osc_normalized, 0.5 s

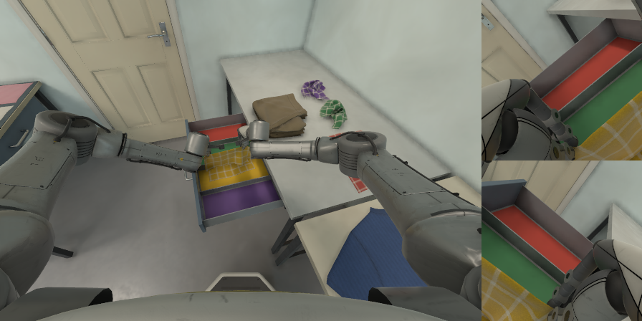R 755 -12 803, 7 2 -100, 93 35 7, 0, tips 17 40 135, 24 53 135, 7 59 136, -11 51 131. L 704 162 802, 7 1 -100, -98 -18 -7, 0, tips 18 -45 134, 27 -55 136, 6 -54 135, -11 -51 132. Base. Head 0 52. Camera 133 1 1470, 62 0 -79, 0 -100 0

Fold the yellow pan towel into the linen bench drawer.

[-0.109, -0.021, 0.141, 0.001, -0.008, -0.001, 1.00, 0.000, 0.000, 0.000, 0.000, 0.000, 0.000, 0.000, 0.000, 0.000, 0.000, 0.000, 0.000, -0.100, -0.019, 0.153, 0.011, -0.014, -0.012, 1.00, 0.000, 0.000, 0.000, 0.000, 0.000, 0.000, 0.000, 0.000, 0.000, 0.000, 0.000, 0.000, 0.000, 0.000, 0.000, 0.000, 0.000]
